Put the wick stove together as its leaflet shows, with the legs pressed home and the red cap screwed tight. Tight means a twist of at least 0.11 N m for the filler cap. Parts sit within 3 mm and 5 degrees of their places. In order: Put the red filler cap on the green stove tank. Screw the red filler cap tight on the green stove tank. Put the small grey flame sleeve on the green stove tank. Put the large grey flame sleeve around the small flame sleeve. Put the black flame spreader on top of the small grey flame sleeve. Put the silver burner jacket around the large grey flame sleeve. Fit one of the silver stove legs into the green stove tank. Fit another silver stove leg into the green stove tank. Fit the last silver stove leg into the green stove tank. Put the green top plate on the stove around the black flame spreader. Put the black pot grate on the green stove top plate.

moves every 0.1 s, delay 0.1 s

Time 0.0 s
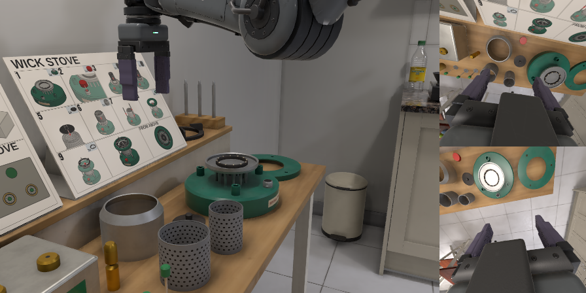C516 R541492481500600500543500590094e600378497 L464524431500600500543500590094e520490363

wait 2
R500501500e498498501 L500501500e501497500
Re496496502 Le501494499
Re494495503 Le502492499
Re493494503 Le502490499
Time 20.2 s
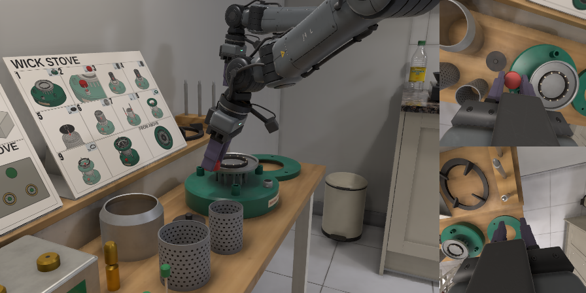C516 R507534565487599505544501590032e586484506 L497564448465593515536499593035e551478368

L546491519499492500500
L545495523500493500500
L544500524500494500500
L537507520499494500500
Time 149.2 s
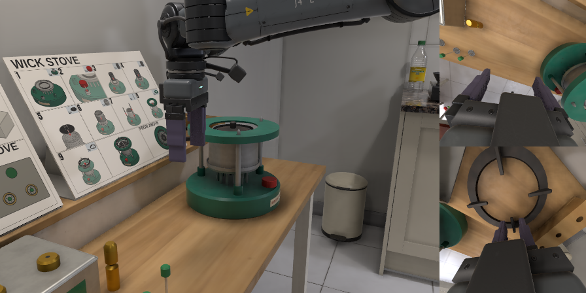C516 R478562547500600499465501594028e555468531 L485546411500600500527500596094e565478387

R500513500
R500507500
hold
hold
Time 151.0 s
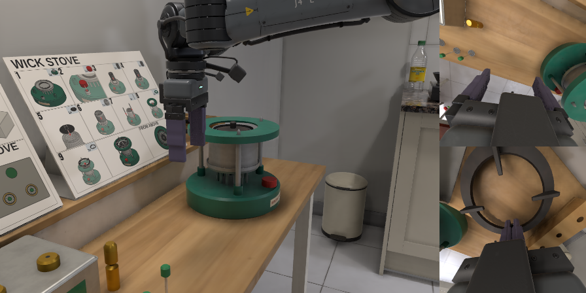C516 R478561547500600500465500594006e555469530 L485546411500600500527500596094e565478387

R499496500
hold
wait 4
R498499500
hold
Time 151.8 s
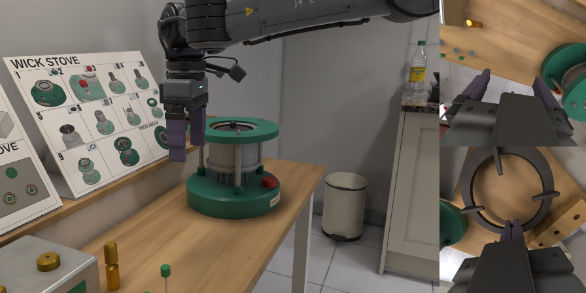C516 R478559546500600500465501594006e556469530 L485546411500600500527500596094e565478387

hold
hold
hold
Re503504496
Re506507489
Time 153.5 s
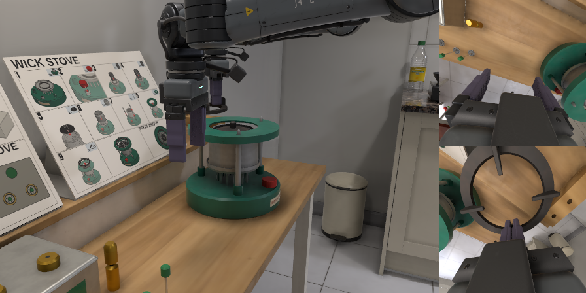C516 R498544537500600500465500594006e580483509 L485546411500600500527500596094e565478387

R531478469
R527480463
R522484458e531499485
R518488455e529498492
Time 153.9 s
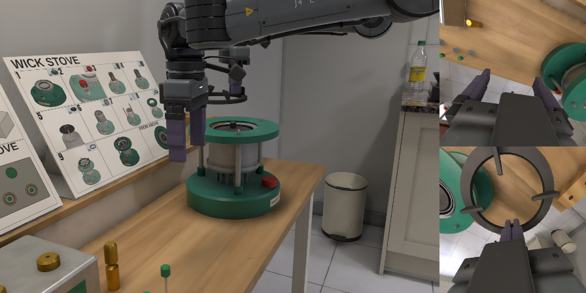C516 R512535522500600500465500594006e595484497 L485546411500600500527500596094e565478387

R514493452e523498496
R509497451e516499501
R506499450e511499504
R505499450e507499508
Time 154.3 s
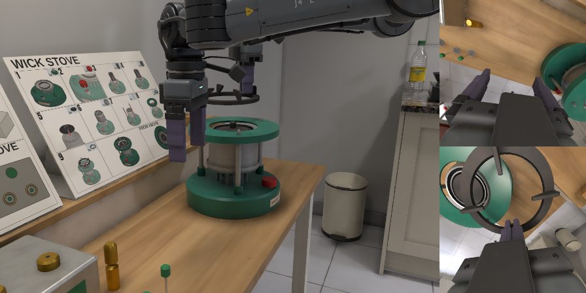C516 R518532501500600500465500594006e606484496 L485546411500600500527500596094e565478387

R505500453499500501500e503500509
R504501458e499501506
R502505468
R501510480
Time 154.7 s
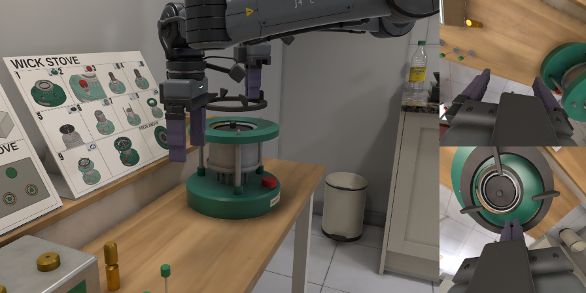C516 R520533481500600500465500594006e608484500 L485546411500600500527500596094e565478387

R500512490
R500510496
R499506499
hold
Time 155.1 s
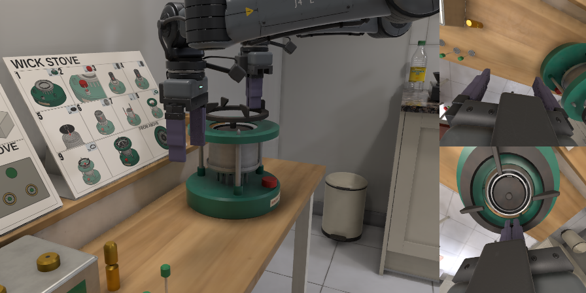C516 R520538477500600500465501594006e606484502 L485546411500600500527500596094e565478387

hold
hold
R500503500
R499507501
R499509501
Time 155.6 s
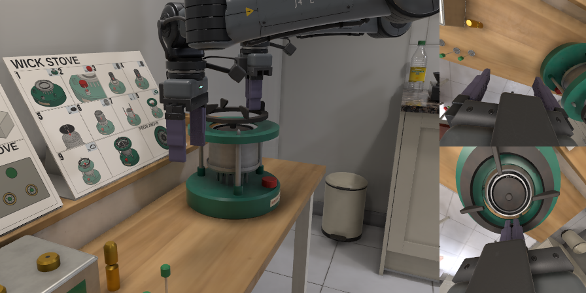C516 R520539477500600499465501594006e606484502 L485546411500600500527500596094e565478387

R499508501
R499506500
R499505500
R499503500
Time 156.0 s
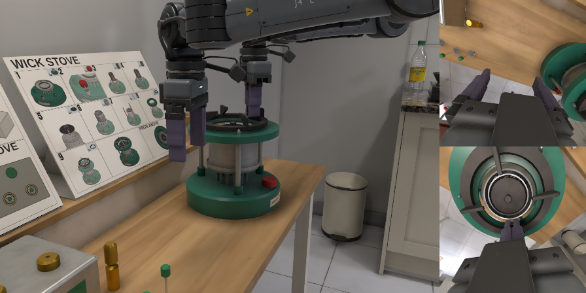C516 R520543477500600499465501594006e606484503 L485546411500600500527500596094e565478387

hold
hold
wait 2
R501498500
R502497500
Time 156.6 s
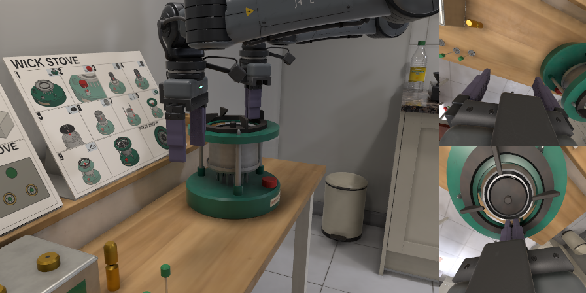C516 R520544477500600499465500594006e606484504 L485546411500600500527500596094e565478387

R501498500
R499501500
R499501500
hold
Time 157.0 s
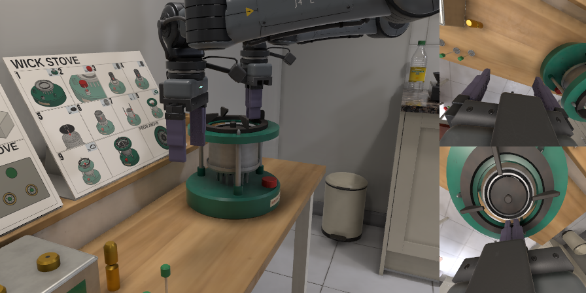C516 R520544477500600499465501594006e606484504 L485546411500600500527500596094e565478387

hold
R500501500500501500515
R500501500500501500513
R500501500500500500500
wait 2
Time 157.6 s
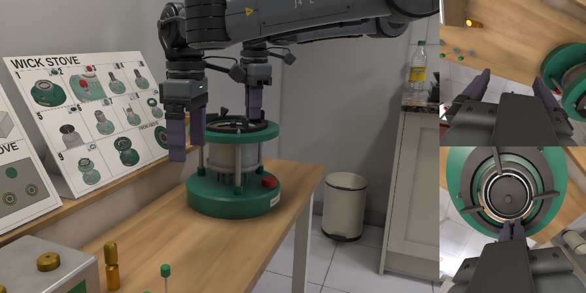C516 R520544477500600499465500594017e606484504 L485546411500600500527500596094e565478387

hold
R501494500
R501484500
R502475504500501500540
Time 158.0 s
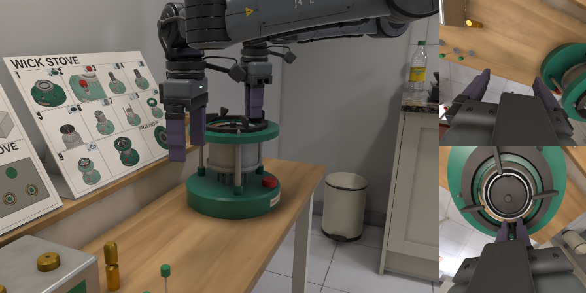C516 R520543477500600499465500594019e606484504 L485546411500600500527500596094e565478387

R505469511500504500540
R512474520500508500540
R518488532500511499540
R522499540500514499540
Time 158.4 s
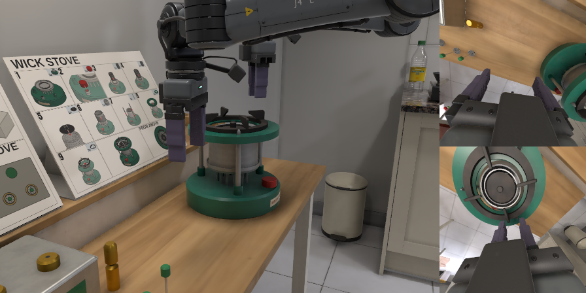C516 R524531484499600499473501596037e611483501 L485546411500600500527500596094e565478387

R523503542501515500540
R523503541501514500535
R522502540500514500500
R518502535500512500500
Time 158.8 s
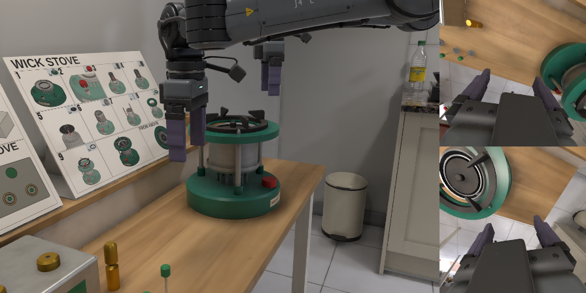C516 R534532503500600499495501600093e623480498 L485546411500600500527500596094e565478387

R515502527501509500500
R510501519501507500500
R507501512500505500500
R503500507
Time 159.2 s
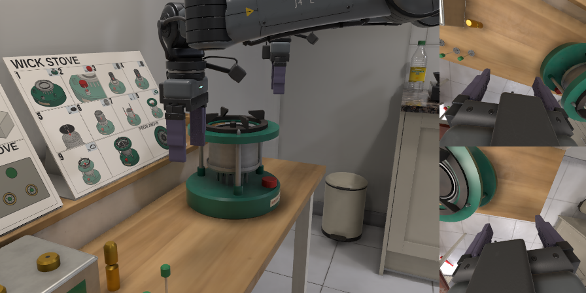C516 R540532513500600499509501600094e628477492 L485546411500600500527500596094e565478387

hold
hold
hold
hold
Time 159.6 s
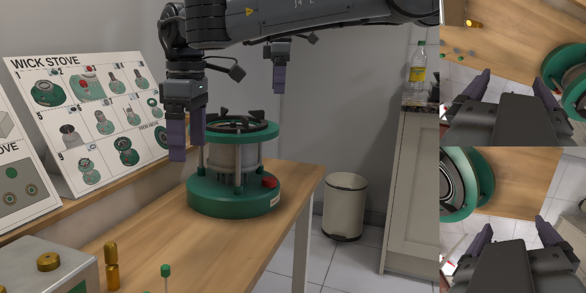C516 R541532515499600499510501600094e628477491 L485546411500600500527500596094e565478387

hold
hold
hold
hold
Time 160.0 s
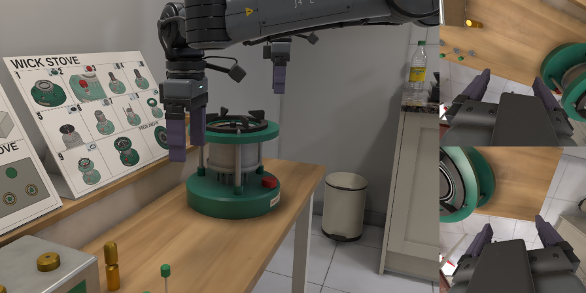C516 R541532514500600499510501600094e628477491 L485546411500600500527500596094e565478387

hold
hold
hold
hold
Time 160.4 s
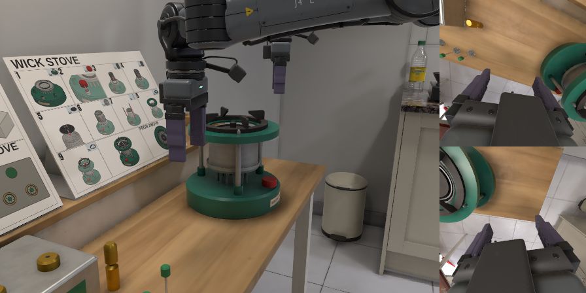C516 R541532514500600499510501600094e628477491 L485546411500600500527500596094e565478387

done
